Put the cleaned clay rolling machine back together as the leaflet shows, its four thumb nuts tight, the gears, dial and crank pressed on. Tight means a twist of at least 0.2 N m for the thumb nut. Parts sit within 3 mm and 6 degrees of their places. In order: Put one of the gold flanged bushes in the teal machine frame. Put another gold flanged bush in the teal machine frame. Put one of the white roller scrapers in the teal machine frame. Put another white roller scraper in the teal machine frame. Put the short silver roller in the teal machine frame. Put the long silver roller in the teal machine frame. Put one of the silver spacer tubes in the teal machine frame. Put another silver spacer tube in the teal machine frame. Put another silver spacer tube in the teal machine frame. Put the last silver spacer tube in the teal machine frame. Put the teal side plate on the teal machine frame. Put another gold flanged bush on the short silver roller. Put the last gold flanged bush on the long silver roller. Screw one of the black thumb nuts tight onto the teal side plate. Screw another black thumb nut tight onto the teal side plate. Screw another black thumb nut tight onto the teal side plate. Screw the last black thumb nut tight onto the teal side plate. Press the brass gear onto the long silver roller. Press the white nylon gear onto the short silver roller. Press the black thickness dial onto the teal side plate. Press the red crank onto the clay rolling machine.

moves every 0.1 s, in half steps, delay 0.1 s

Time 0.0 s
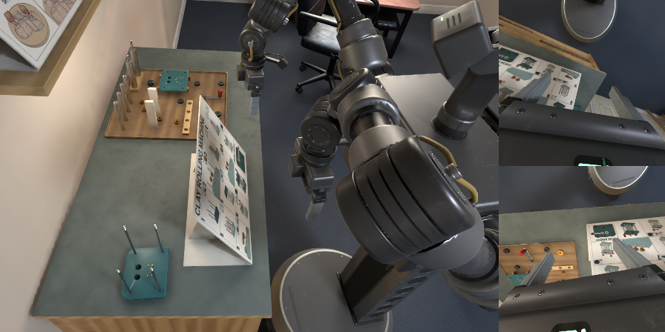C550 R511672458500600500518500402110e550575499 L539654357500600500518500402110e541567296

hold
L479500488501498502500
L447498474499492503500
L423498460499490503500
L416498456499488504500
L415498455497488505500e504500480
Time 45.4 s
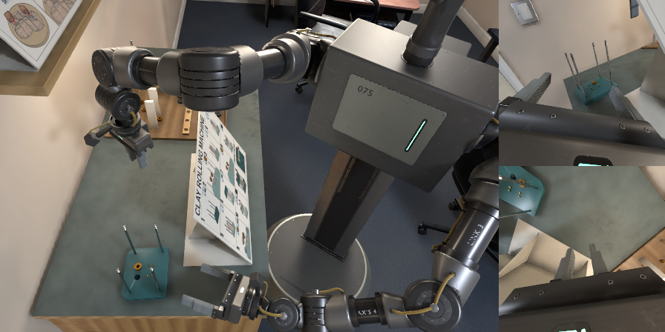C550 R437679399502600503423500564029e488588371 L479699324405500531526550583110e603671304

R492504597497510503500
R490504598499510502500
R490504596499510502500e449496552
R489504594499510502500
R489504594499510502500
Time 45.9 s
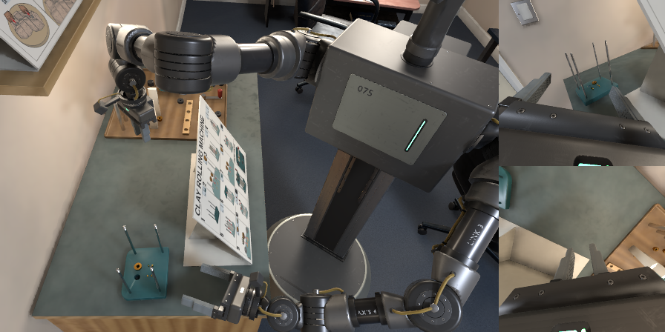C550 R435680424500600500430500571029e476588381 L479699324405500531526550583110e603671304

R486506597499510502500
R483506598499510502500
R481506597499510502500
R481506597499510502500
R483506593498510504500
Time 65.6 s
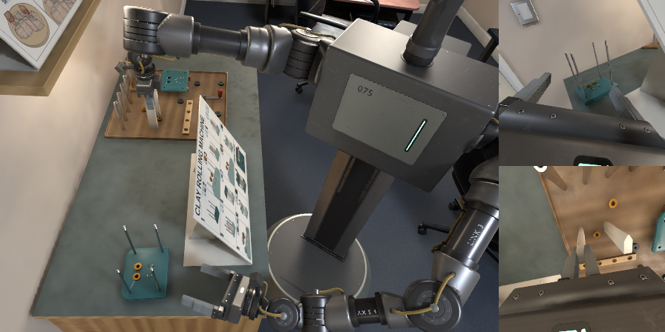C550 R427702480500600500498500600011e448603431 L479699324405500530526550583110e603671304

hold
R500492500
R500484500
R503470499
R503458497
R506450481
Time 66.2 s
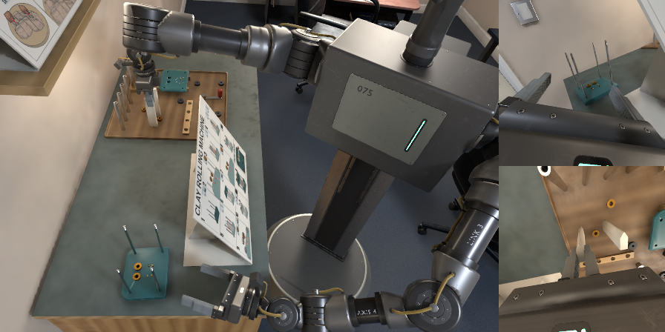C550 R427698480500600500498500600011e448601430 L479699324405500531526550583110e603671304

R511450461
R516468435
R520488415
R524502406e528488421
R525506404
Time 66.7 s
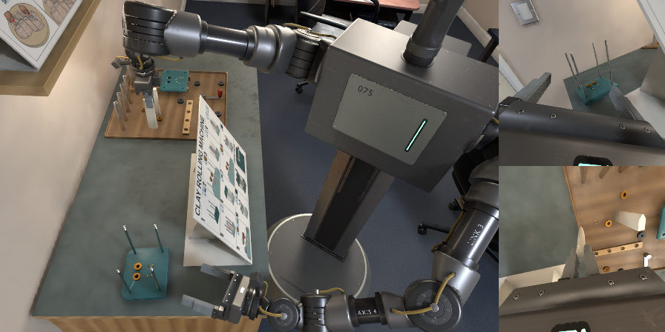C550 R431690466500600501498499600011e453594418 L479699324405500530526550583110e603671304

R526504407
R524502406
R522502405
R521502407
R521502407
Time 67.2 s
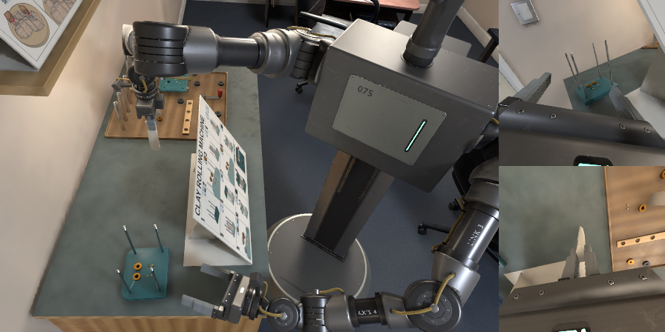C550 R437691441500600501498499600011e463592397 L479699324405500530526550583110e603671304

R520502406
R517500407
R515498406498498499500
R511498406
R509498406500496500500
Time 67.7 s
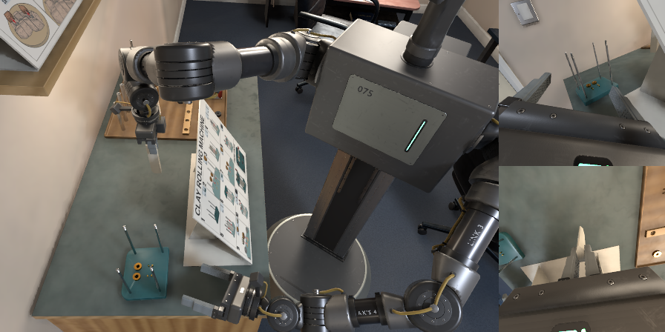C550 R442692417500600500497500600011e476592379 L479699324405500530526550583110e603671304

R509498406500496500500e554492456
R509498401
R506496402497498501500
R504498406499496502500
R505498404
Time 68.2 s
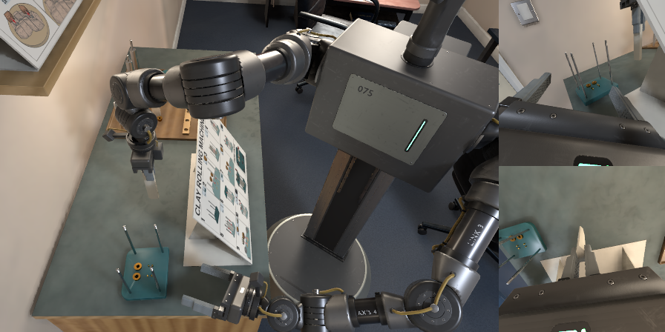C550 R444691392500600500495500600011e490591369 L479699324405500531526550583110e603671304

R507498405500496500500
R508496403
R506498402
R507498405
R509500406498498499500
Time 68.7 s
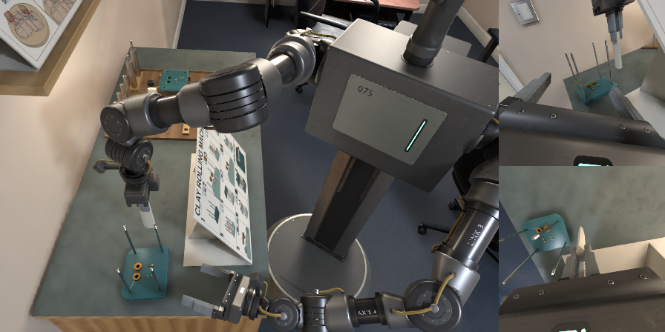C550 R445691367500600500492499600011e499592363 L479699324405500530526550583110e603671304

R509500406
R508500407e506504496
R509498410
R508500423
R507512444
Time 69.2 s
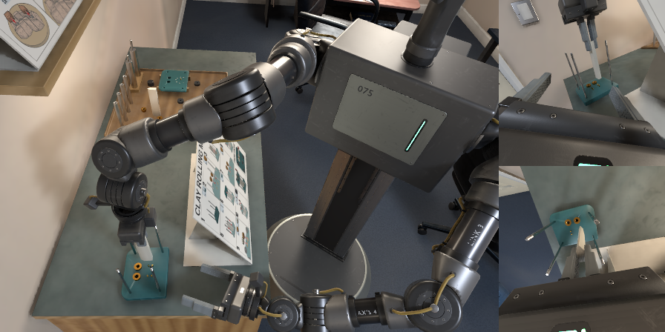C550 R448691344500600500492500600011e502594361 L479699324405500530526550583110e603671304

R502524466
R501526483
R500518496
R500510500
hold
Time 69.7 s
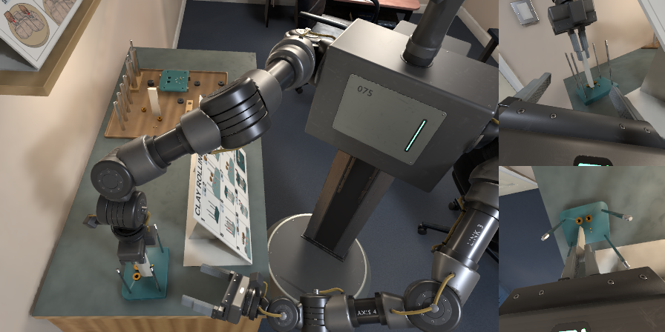C550 R448696337500600500492500600011e500598360 L479699324405500530526550583110e603671304

hold
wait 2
R502500501
hold
R503502499
R500504500
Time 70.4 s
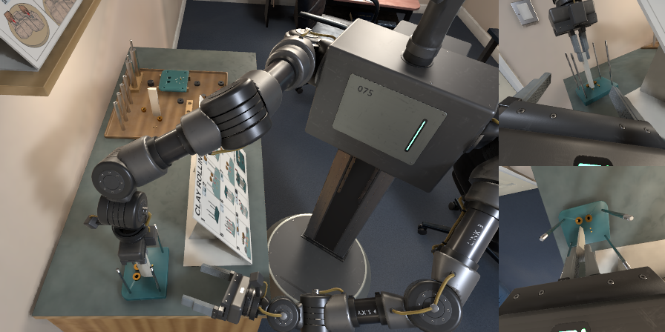C550 R448696337500600500492500600011e500599360 L479699324405500531526550583110e603671304

R500504500
R500504500
R500504500
R500504500
R500504500
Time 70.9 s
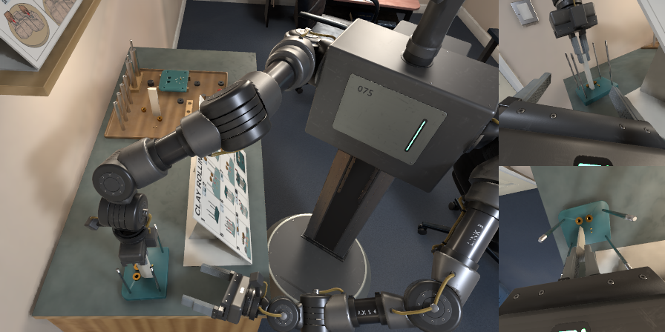C550 R448697337500600500491500600011e500599360 L479699324405500531526550583110e603671304

hold
hold
hold
R500500500501500503500
hold
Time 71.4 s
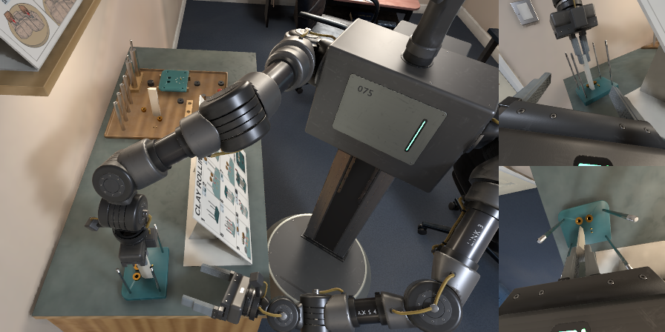C550 R448698337500600500492500600011e500600360 L479699324405500530526550583110e603671304

hold
R497502501
R499504502
R499506502
R500506500
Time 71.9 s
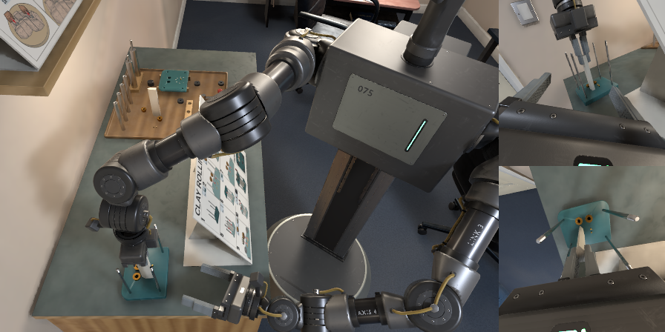C550 R449699337500600500492500600011e500600360 L479699324405500530526550583110e603671304

R500506500
R500506500
hold
hold
R498504499500500500514
R498502499500500500513
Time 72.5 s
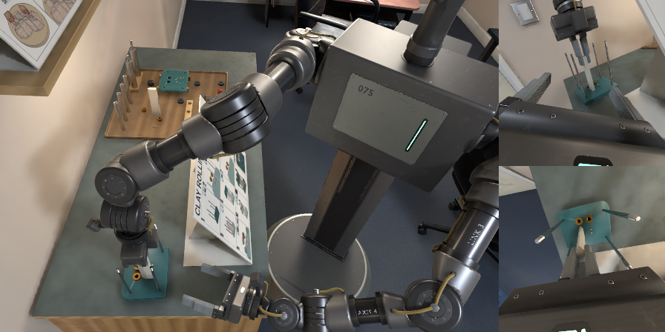C550 R449699337500600500492500600011e500601360 L479699324405500531526550583110e603671304

R500500500
hold
R500490500
R502476501
R501456503
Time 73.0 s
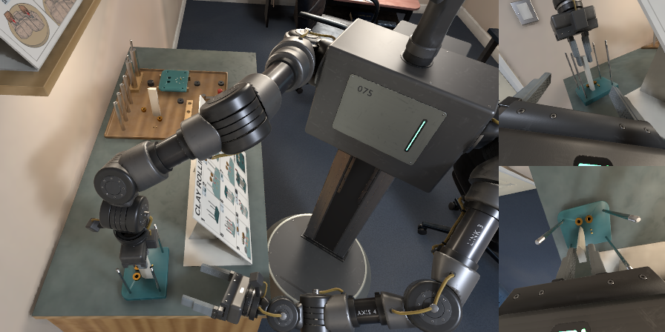C550 R448699337500600500492500600024e500600360 L479699324405500531526550583110e603671304

R500442509
R496448538
R494466569
R494484589
R493494595
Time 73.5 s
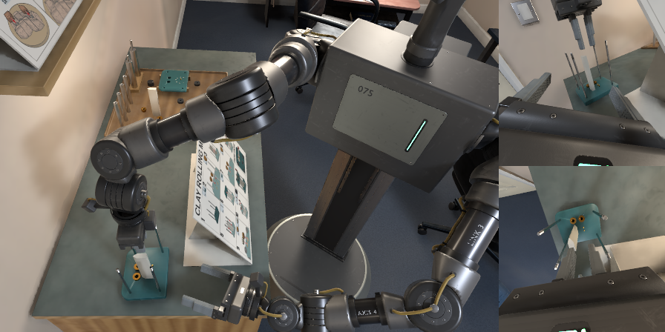C550 R448687344499600500492500600024e503592361 L479699324405500531526550583110e603671304

R492500597e489484510
R493500595501502498500
R492500597
R494504598500502500504
R492504597502502501500
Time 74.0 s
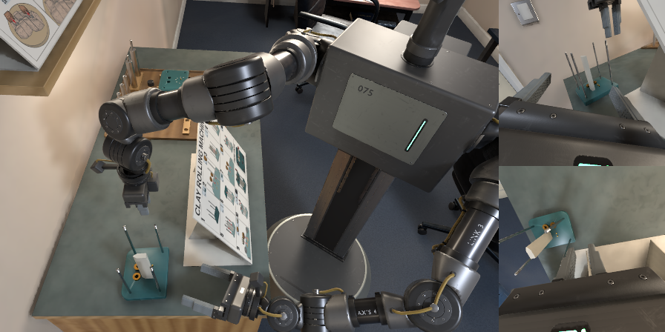C550 R446687369500600500492500600024e500588363 L479699324405500531526550583110e603671304

R493504595502504501500
R493504595500504500497
R495506596
R493504595501502498500
R493504595
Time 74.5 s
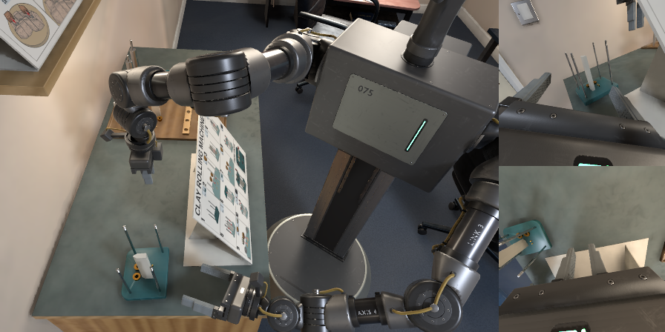C550 R444688394500600499495501600025e491588368 L479699324405500531526550583110e603671304

R490504596502504501500
R492504597e448500545
R491504594500502500505
R489502594500502500503
R489502595
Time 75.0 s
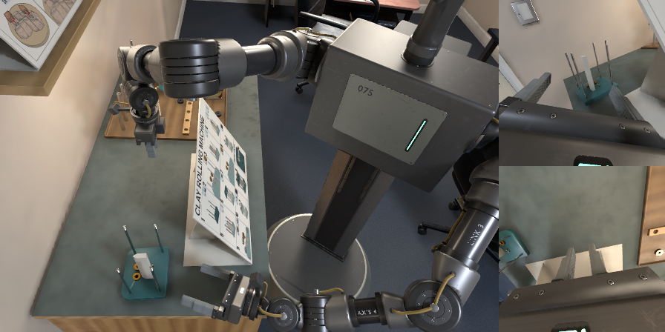C550 R441689418500600500497500600025e477589379 L479699324405500531526550583110e603671304

R487500595
R488500593
R486500592
R484500596
R483500593
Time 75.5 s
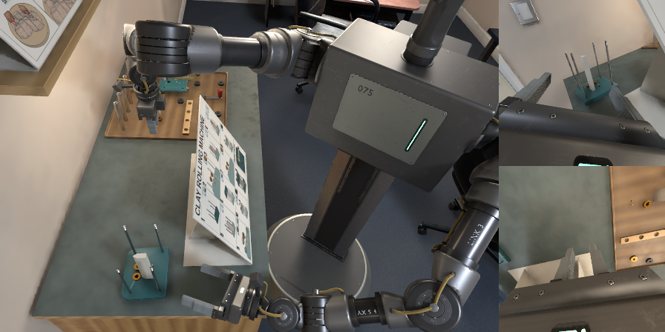C550 R438689443500600500498500600028e464590396 L479699324405500531526550583110e603671304

R483500593
R484502596
R483502593
R483500593
R482500595
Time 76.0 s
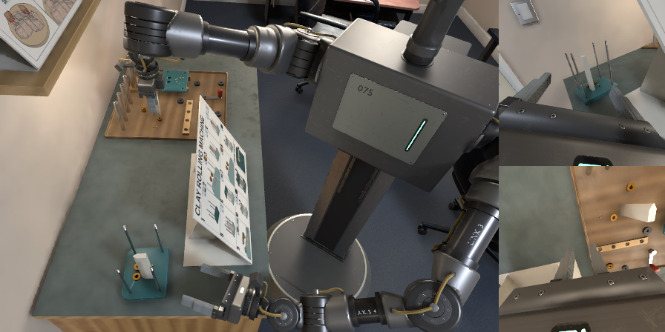C550 R433690467500600500498500600028e453593416 L479699324405500531526550583110e603671304

R481500597
R480500596
R481502592
R486518572
R491536551
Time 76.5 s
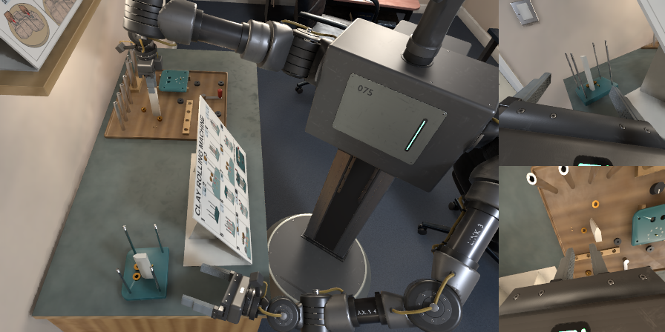C550 R428690491500600500498500600028e449595439 L479699324405500531526550583110e603671304

R494536524
R499526506
R501524498
R503528499
R500526500
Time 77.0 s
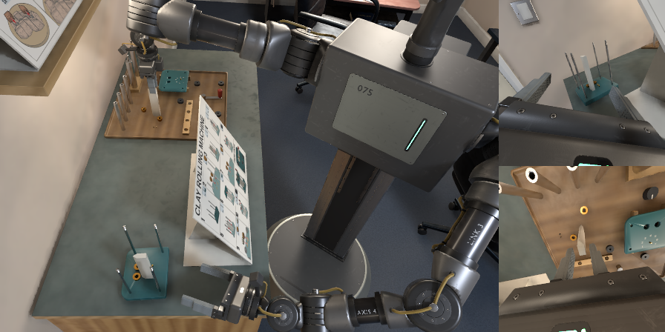C550 R427698498500600500498500600028e447601447 L479699324405500530526550583110e603671304

R500520500
hold
R500502500
hold
R500500500500502500472
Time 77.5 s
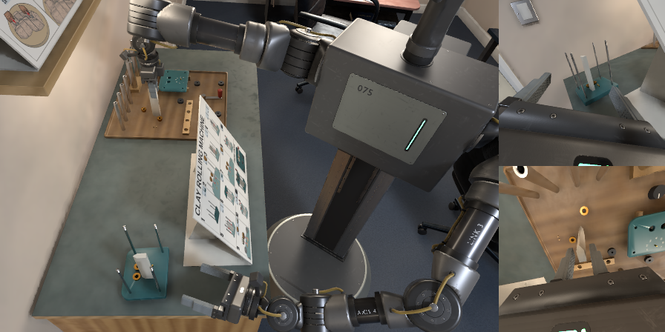C550 R427702498500600500498500600028e447604448 L479699324405500531526550583110e603671304

hold
R502500501500500500500
hold
hold
R501498498
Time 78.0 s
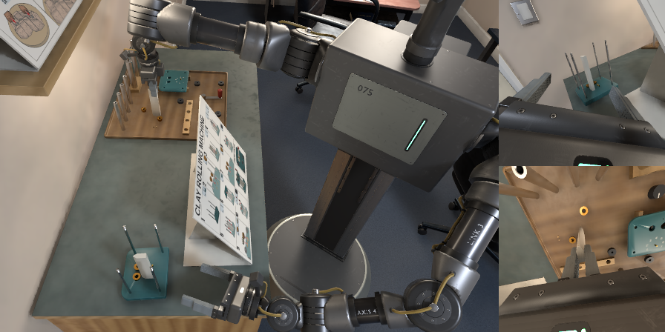C550 R427702498500600500498500600011e447604448 L479699324405500531526550583110e603671304

hold
hold
hold
R500494500
R500486500
R501472498
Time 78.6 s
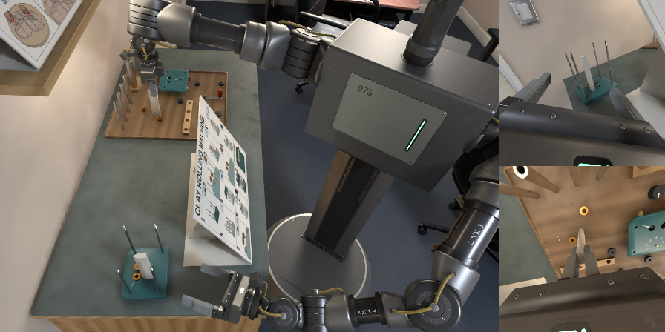C550 R427702498500600500498500600011e447603448 L479699324405500531526550583110e603671304

R502462496
R505450489e507464484
R509448475
R515464446
R520486419
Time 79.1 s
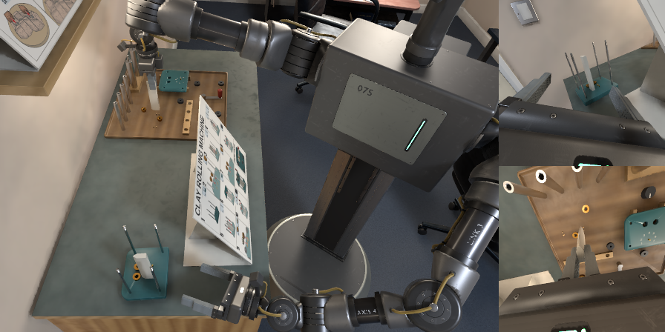C550 R428692496499600500498500600011e448596444 L479699324405500531526550583110e603671304

R522498405
R521502402
R523502403
R523502403
R523502408
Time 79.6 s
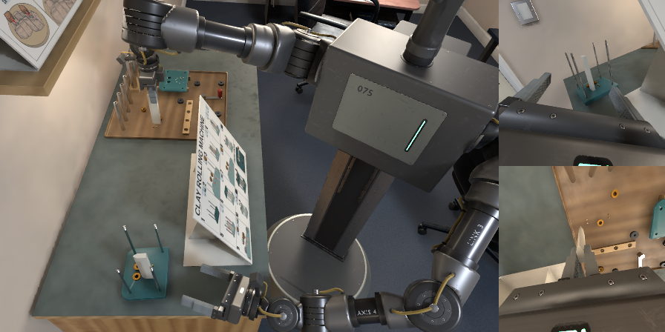C550 R433691473499600500498500600011e452593421 L479699324405500530526550583110e603671304

R522502405
R520502404
R522502405
R523502403
R520500404
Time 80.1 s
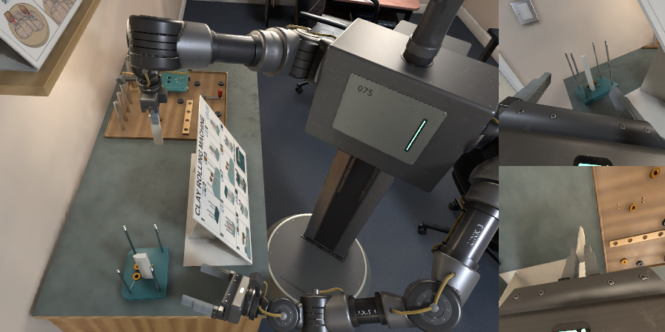C550 R439691448500600500498500600011e461592399 L479699324405500530526550583110e603671304

R519500403
R518500401500498500500e556490433
R513502401
R510500402500498500500
R508500403
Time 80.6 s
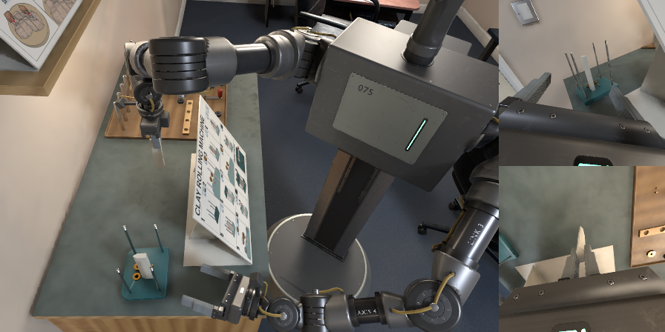C550 R443692423500600500497500600011e475591381 L479699324405500530526550583110e603671305

R506498402498496499500
R504500401
R501500402500496500500
R501498402
R501498402499496502500
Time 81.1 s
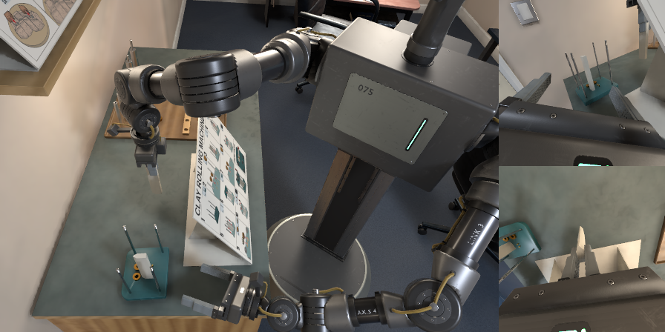C550 R445692398500600500495500600011e489591369 L479699324405500530526550583110e603671305

R501498402
R503500403498496499500
R503498403e527498488
R507500400
R507500400
